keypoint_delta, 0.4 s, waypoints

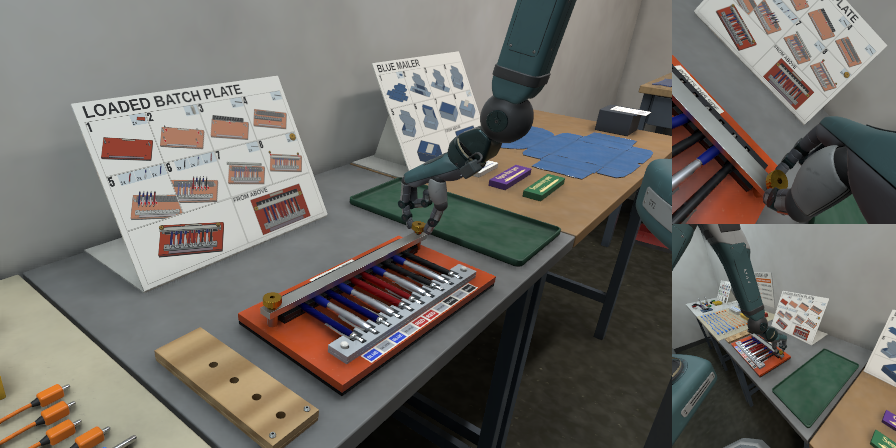R 163 390 847, 0 100 0, -79 0 61, 8, tips 15 31 124, 16 64 125, 7 45 62. Base. Camera 460, 2 42 91, 100 -5 0

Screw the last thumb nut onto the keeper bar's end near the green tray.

R500501499504500497497500502t500497500i500504500m500500500 B500500500
